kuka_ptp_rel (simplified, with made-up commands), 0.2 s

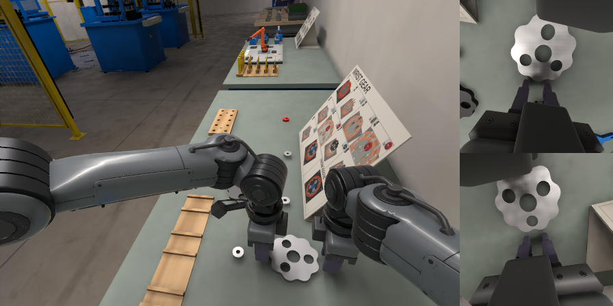R joints -15 5 -25 94 8 -78 -72, 295 -124 23, 0 0 -100, 100 -1 0, 24. L joints 9 10 -50 80 -49 -72 7, 295 15 22, 0 0 -100, -100 0 0, 30. Torso joints 680. Base. Camera 3 -16 506, 77 23 -59, 23 -97 -7

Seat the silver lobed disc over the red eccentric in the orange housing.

R: PTP_REL {A1 0.41, A2 -0.20, A3 -0.41, A4 -1.16, A5 0.09, A6 0.70, A7 0.29}
L: PTP_REL {A1 0.65, A2 -0.04, A3 -1.37, A4 -1.05, A5 1.55, A6 1.05, A7 -0.37}
